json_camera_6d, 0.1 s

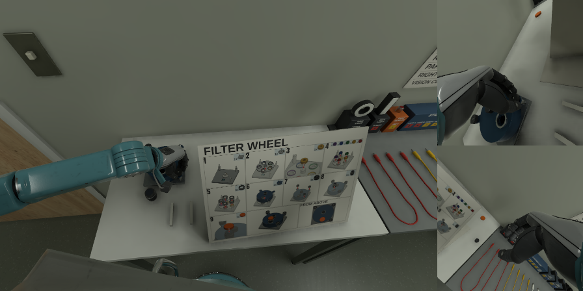R 507 -35 378, 0 61 79, -21 -77 60, 34, tips 15 22 125, 24 72 125, 6 71 125. L -129 82 634, -1 61 79, -46 70 -54, 19, tips 15 -29 125, 24 -63 126, 7 -63 126. Base. Head 10 52. Camera 620, 0 -61 -79
{"right": {"position": [0.507, -0.035, 0.378], "rotation": [-0.977, 0.168, -0.134, -0.215, -0.773, 0.598], "gripper": 0.034, "thumb": [0.015, 0.022, 0.125], "index": [0.024, 0.072, 0.125], "middle": [0.006, 0.071, 0.125]}, "left": {"position": [-0.129, 0.082, 0.634], "rotation": [0.886, 0.371, -0.279, -0.464, 0.699, -0.544], "gripper": 0.019, "thumb": [0.015, -0.029, 0.125], "index": [0.024, -0.063, 0.126], "middle": [0.007, -0.063, 0.126]}, "base": [0.000, 0.000, 0.000], "head": [0.181, 0.909]}

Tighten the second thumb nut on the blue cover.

{"right": {"position": [0.507, -0.035, 0.378], "rotation": [-0.977, 0.168, -0.134, -0.215, -0.772, 0.598], "gripper": 0.035, "thumb": [0.015, 0.022, 0.124], "index": [0.024, 0.072, 0.125], "middle": [0.006, 0.071, 0.125]}, "left": {"position": [-0.129, 0.083, 0.635], "rotation": [0.641, 0.607, -0.470, -0.768, 0.501, -0.399], "gripper": 0.003, "thumb": [0.015, -0.040, 0.122], "index": [0.023, -0.059, 0.125], "middle": [0.007, -0.060, 0.124]}, "base": [0.000, 0.000, 0.000], "head": [0.180, 0.909]}
